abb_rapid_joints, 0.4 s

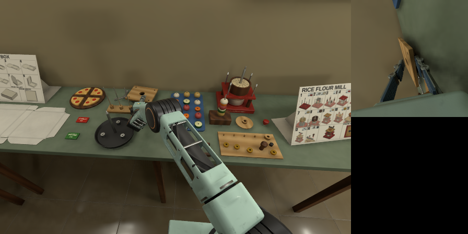R joints -33 81 11 61 44 -48 55, 773 398 37, 95 9 -29, -29 -2 -96, 36. Torso joints 448. Base. Head 4 46. Camera 0 141 705, 69 5 -72, 7 -100 0
MoveAbsJ [-32.5,80.7,10.5,61.3,43.8,-47.5,54.9], vmax, fine, tool0;
g_MoveTo 36.5;
Set_torso [447.9];
Set_base [0.0,0.0,0.0];
Set_head [4.1,46.1];

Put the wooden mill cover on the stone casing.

MoveAbsJ [-32.7,80.7,10.3,60.9,43.1,-48.3,55.4], vmax, fine, tool0;
g_MoveTo 27.2;
Set_base [0.1,-0.1,0.0];
